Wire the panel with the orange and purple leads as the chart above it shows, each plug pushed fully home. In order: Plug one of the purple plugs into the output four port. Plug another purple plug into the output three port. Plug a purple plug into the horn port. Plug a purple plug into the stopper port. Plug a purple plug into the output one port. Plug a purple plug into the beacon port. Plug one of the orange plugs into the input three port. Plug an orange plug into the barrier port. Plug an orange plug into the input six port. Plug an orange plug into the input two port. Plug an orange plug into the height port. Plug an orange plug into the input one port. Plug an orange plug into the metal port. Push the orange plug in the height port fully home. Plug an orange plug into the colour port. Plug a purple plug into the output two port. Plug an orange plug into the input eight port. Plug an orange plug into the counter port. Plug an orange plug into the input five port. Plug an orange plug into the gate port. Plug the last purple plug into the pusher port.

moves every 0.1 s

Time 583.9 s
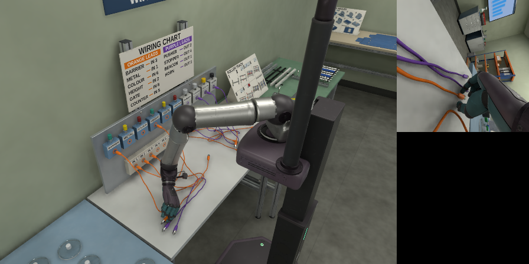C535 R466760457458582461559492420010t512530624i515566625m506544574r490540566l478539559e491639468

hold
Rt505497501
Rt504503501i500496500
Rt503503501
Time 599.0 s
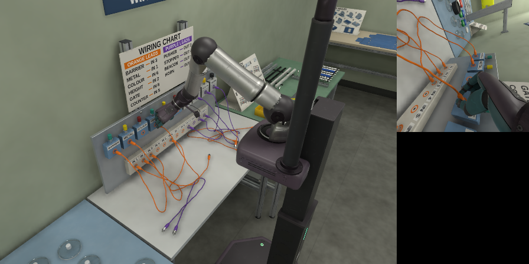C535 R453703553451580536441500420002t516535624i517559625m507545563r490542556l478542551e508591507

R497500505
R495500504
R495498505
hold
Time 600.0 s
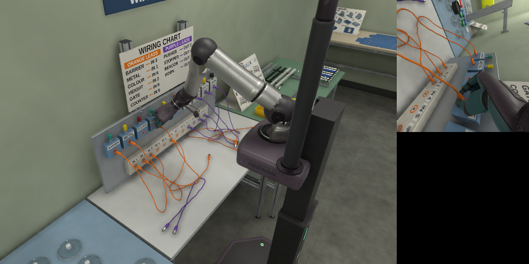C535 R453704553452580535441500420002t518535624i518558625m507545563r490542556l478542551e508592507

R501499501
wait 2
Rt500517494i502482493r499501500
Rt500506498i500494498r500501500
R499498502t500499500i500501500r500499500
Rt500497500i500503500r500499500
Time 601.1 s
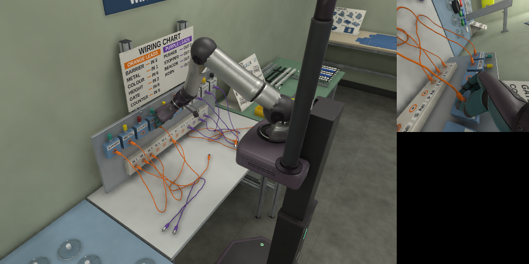C535 R452703554451580536440500420007t518531624i517563625m507545563r490542556l478542551e508592507

R504497498t498498501i498501500m500498507r500499506l501497504
R509492493i498501500m499499507r500499504l500499503
R516485488i499501500m499500506r500501505l500500502
R528479480t499500500m499501504r500500505l500500502
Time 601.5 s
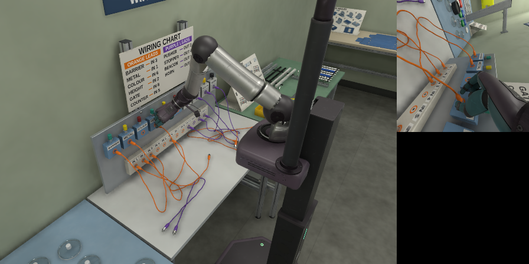C535 R454701552451580536440500420009t516529625i515564626m506543571r490541561l478540555e510589505

R539477473m500500502e518470481
R549481465m500500502l501500502
R556490462499502500500
R560507473498511500500r500500501l500500502
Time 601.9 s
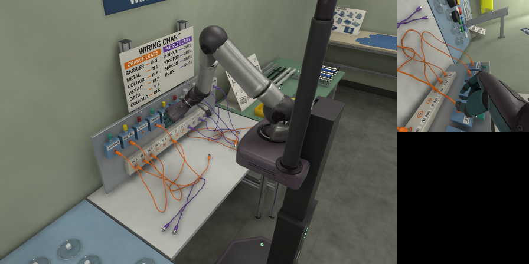C535 R469695541451579536440500420009t515530624i515564626m506543574r490540565l479540557e517579499

R561525489498521500500
R560540507497530500500e483525519
R557550518497535501500l501500501e472541528
R555554524497538502500e468554535
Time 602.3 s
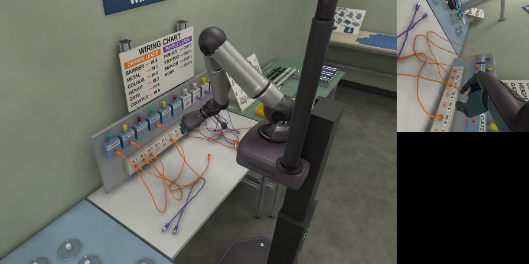C535 R489706541463581546419497441009t515530624i515564626m506543574r490540566l478540559e513584504

R553555526498539502500
R551554525498538502500
R548552523499536502500
R539548519499530502500
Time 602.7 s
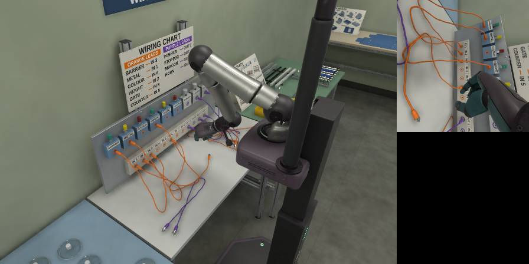C535 R507725550485582556402493482009t515530624i515564626m506543574r490540566l479540559e505605517

R529544515500523502500
R518541509500516501500
R511539505500511501500
R506535502500507500500
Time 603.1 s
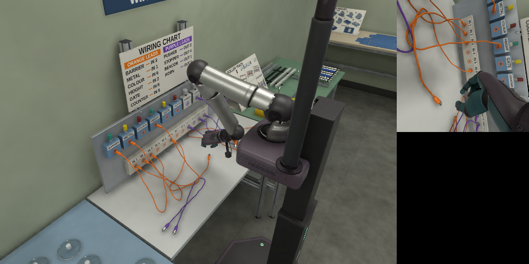C535 R515740555496582558400492506009t515530624i515564626m506543574r490540566l479540559e503622526

R504529500500504500500
R503518499500502500500
hold
R501502500
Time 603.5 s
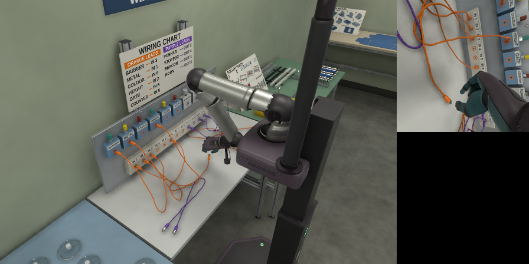C535 R516747555499582558401492509009t515530624i515564626m506543574r490540566l479540559e502630527

R501500500
hold
hold
R501508503
R501516506
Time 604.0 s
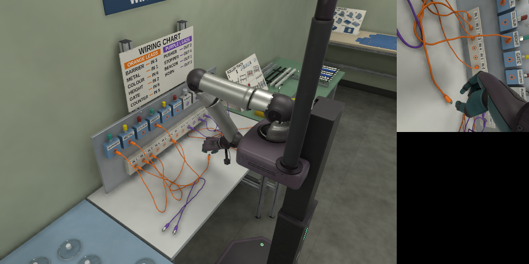C535 R516749555499582558401492509009t515530624i515564626m506543574r490540566l479540559e503630527

R501525509
R500528509
R500528507
R501524503
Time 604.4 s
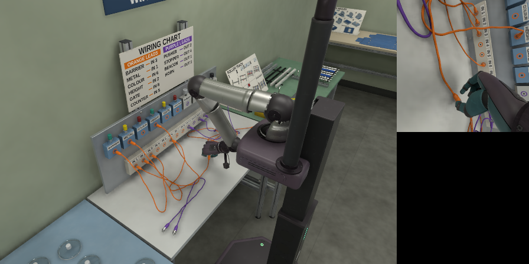C535 R516758558499582558401492509009t515530624i515564626m506543574r490540566l479540559e503639530

R501516500
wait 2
Rt505498501
Rt506497501
Rt507497501
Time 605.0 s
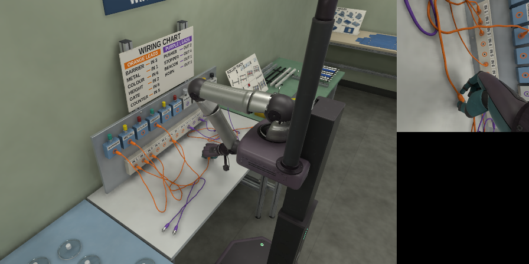C535 R516761558499581558401492509008t511531624i515564625m506543574r490540566l479540559e503642530

Rt505503501i500495500
hold
Rt504504501i500494500
Rt504506500i501493500
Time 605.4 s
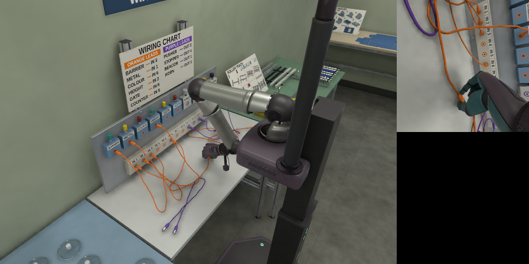C535 R516760558499581558401492509006t511532625i515562626m506543574r490540566l479540559e503642530

Rt504507500i501492500
Rt504508500i501491499
Rt504508498i501491497m500500499r500500499
Rt505517494i503481492m500500497r500500497l500500498
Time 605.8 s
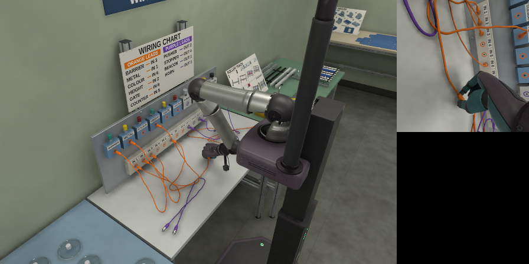C535 R516760558498581558401491509002t511535625i515560627m506543574r490540566l479540559e503642530

Rt506525489i505472487
Rt507526489i506471486m500500497r500500497l500500497
R503503501t506528488i506469485m500500497r500500497
R503495499499499499500t507530486i507467483m500500497r500500497l501500498
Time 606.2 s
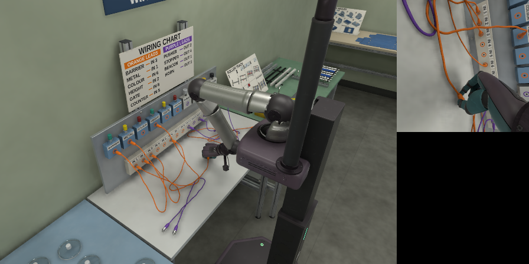C535 R515760558498581558401491509000t511536624i516559626m506544570r490540562l479540556e503642530

R503484497499498499500t507531486i507466483m500500497r500500497l501501498
R500467493500496499500m500500497r500500497l500501498
R498454489500493499500t506526489i505472487m500500497l500500498
R491448481501489498500t506518494i503480492m500500497r500501497l500500498
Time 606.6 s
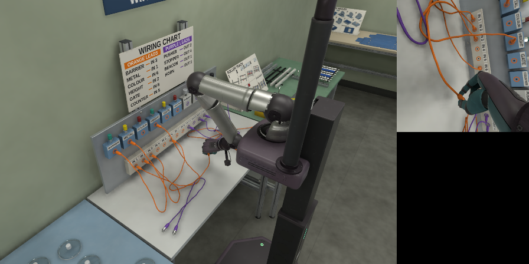C535 R515750555496582558400492503000t510536624i516558626m506544567r491540559l479540553e502634528

R485448475501485497500t507517494i503482493m500500497l500501498
R475450468501481497500t508521493i504479492m500500497l500501498
R468452464501477496500t508524491i505476490m500501498r499501499
R463454462501475496500m500501498r499501499l500501499
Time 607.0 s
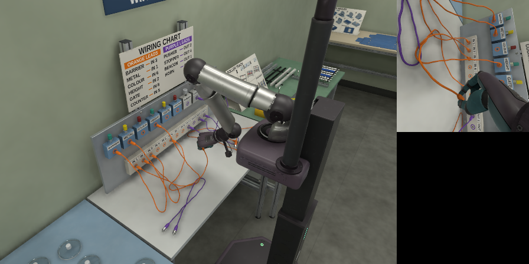C535 R506733544486581556402497480001t511535624i516558626m506544563r490542557l479541551e500615517

R460455462501474496500t507516495i502483494
R458456463502474496500t507519493i504481492r500501499
R456456465502473496500t506518494i503482493
R454457465503473497500t506521493i502478491
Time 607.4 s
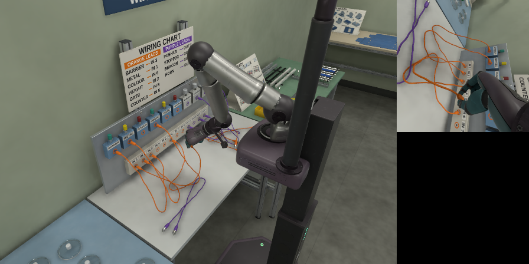C535 R490718531473581552413502451001t511535624i517558626m506545562r490542556l478542551e505594501

R452459466503474497500t506524491i502476489r500501500
R451462469503475497500t507527489i503473487e530459471
R451464473503476497500t508529488i500470485e528467479
R454471483502480498500t511531486i504468483e520478489
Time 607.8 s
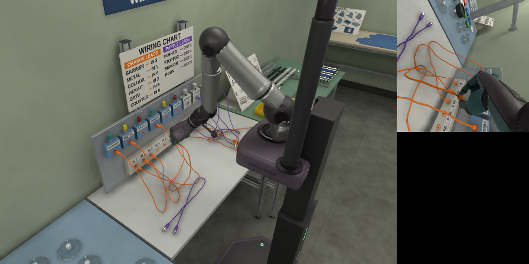C535 R473705520461580545431507428000t509536624i517557626m506545562r490543556l478542551e515578490

R458479493502485499500t512532486e511489498
R463489505501490500500e501500504
R467495513500494500500e494507508
R470500518t512530487i505470485
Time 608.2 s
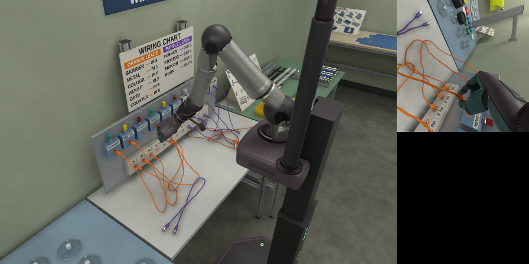C535 R459701522457580541440509420000t509536624i517557626m506545562r490543556l478542551e518576490

R472502520t512523491i503477490r500500499
R472504521t512516495i502484494
R472503521
R476503518t508517494
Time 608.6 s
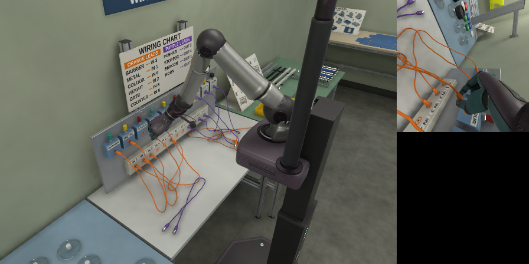C535 R449702529457580541441509420002t517534625i517558626m506545562r490543555l478542551e513581494

R482503513t503517494
R489502508
R494501505t500518494
R497499504
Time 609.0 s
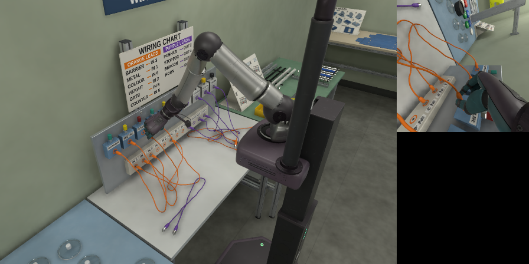C535 R445703531457580541441509420002t516534625i517558626m506545562r490543555l478542551e511584496

R498500503
R499500503
R499500502
Rt501517494
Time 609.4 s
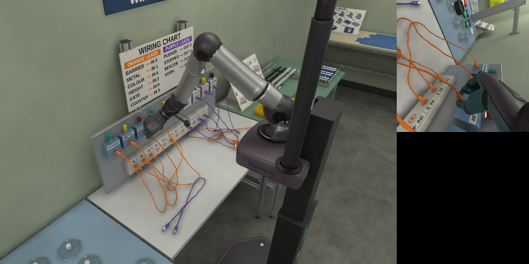C535 R444704532456580541441508420002t516534625i517558626m506545562r490543555l478542551e511585496

hold
hold
hold
hold
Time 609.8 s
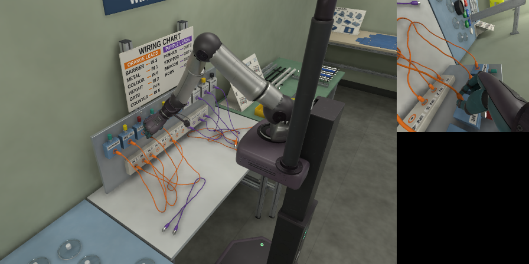C535 R444704532456580541441508420002t514534625i517558626m506545562r490543555l478542551e511585496

R501498502500497500500
R500498503499494499500
R500497504499492499500
R499498504499493499500
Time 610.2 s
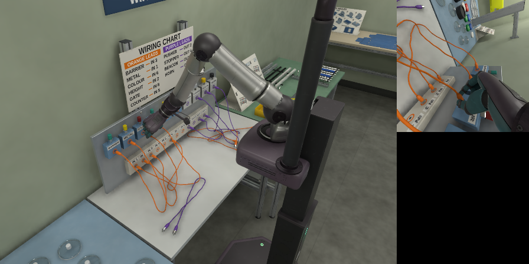C535 R443703533455581537446509416002t513534625i517558626m506545562r490543555l478542551e510585498

R498498504499495499500
R497499505
R496499505
R496499505
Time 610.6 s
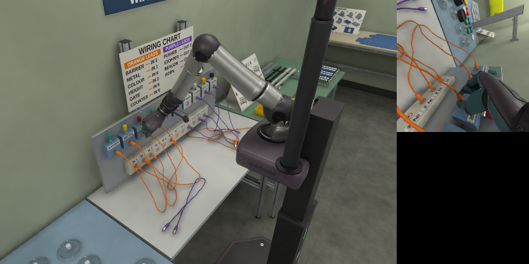C535 R442703534454582535449508414002t514534625i517558626m506545562r490543555l478542551e510586499

R496498505
R496497505t501519494i502481493r499500500
R495498506t501522492i503478491
R495500506t501525491i503475489
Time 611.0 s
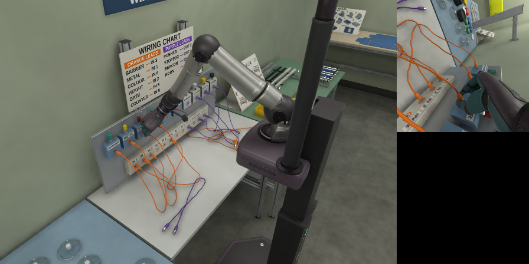C535 R441703535454582535449508414002t515535625i516558626m506545562r490543556l478542551e509587500

R494500506t501527489i505472487
R493499506t501530487i506469485
R493498506t501532485i505467482
R494498505
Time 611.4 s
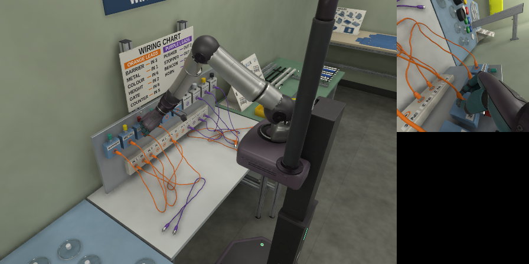C535 R440703536455582535449508414001t516535625i517558626m506545562r489543556l478542551e509588500

R495498505
R495499505
hold
R496500504
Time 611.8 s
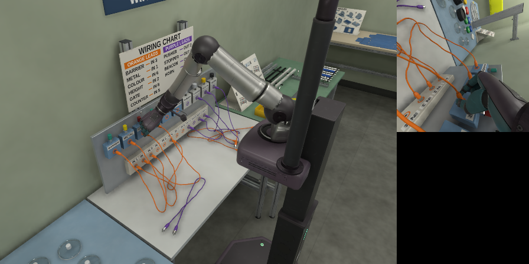C535 R439703536455582535449508414001t516535624i517558626m506545562r489543556l478542551e509588500

R498500502t499532486
R500500500
hold
hold
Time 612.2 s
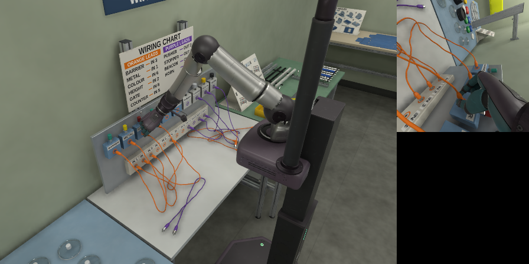C535 R440703536455582535449508415001t515535625i517558626m506545562r489543556l478542551e509588500

R499500501
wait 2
Rt499517494i502482493
Rt501500500i500500501
Rt500498500i500502500
Rt500496500i501504500
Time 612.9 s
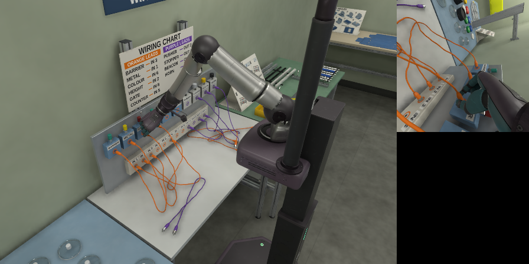C535 R439703536454582535449508415004t516533625i516560627m506545562r489543556l478542551e509588500

R500499501t499493499i500508498m500500502r500499502l500499501
Rt499493499m500499507r500498506l501497503
Rt500497499i499504499m500499505r500499504l500498504
Ri499500500m500499507r501497504l501498506
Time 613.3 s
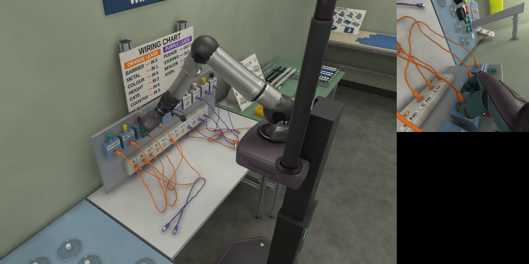C535 R439703536454582535449508414014t514526624i516567625m506544568r490541560l478540553e509588500

R502499500m500498504r500499505
R503499499t500501500m500499504l501500504
R507495497m500500502r500501503l500500502
R512489493m500501502r500500502
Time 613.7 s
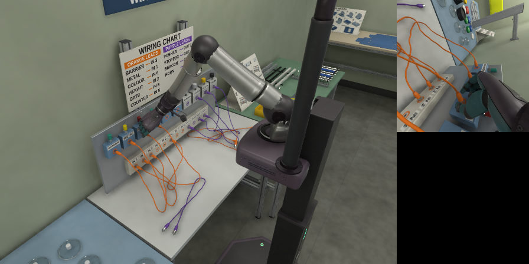C535 R439703536454582535449508414012t515527624i515566625m506542572r490540565l479539559e509588500

R522482485r500500501l500500501
R532478476m500501502r500500501
R543478468
R552483461
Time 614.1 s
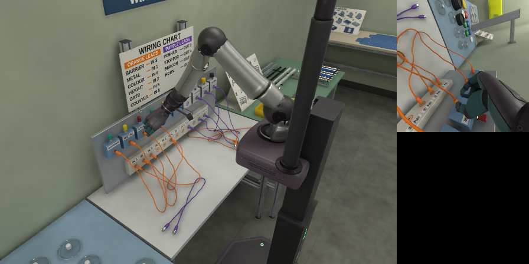C535 R449696529454581535449508414012t515528624i515566625m506543574r490540566l478539560e516578496

R554492455500495500500e526474481
R550504448499487501500
R539517443498477501500
R527528441496469501500
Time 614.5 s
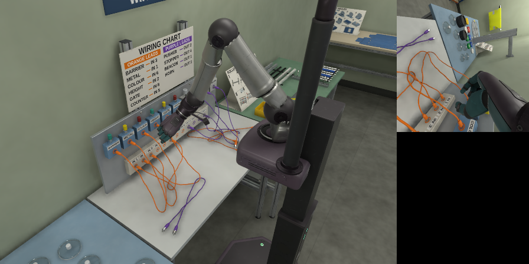C535 R465696512449581529459507409012t515528624i515566625m506543574r490540566l478539560e523572491

R519536439495463500500
R515539438495461500500
R513540437495460500500
R513539437495460500500
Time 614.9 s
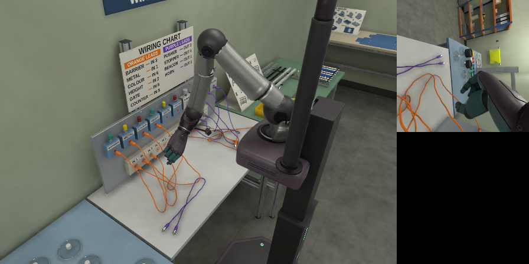C535 R470709489442582501502503400012t515528624i515566625m506543574r490540566l478539560e513582491

R512539439495460499500
R510539439495460498500e468544479
R509539440495461498500e470546473
R511538440496462497500
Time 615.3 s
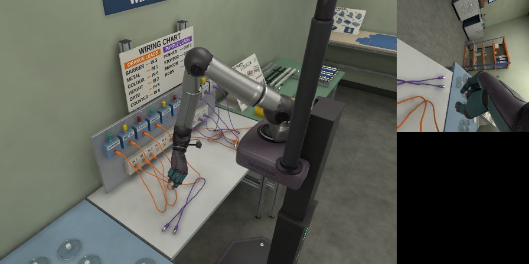C535 R474723467451582470548497412012t515528624i515566625m506543574r490540566l478539560e502596485

R511537446497467497500
R510535456498473498500
R507535470498480499500
R504535482499485499500
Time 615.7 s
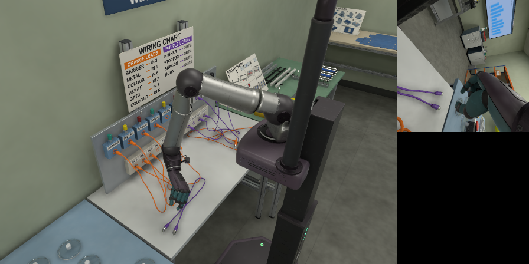C535 R478735450467582453575493434012t515528624i515566625m506543574r490540566l478539560e496610476

R502535491499490499500
R501532497500493500500
R501525499
hold
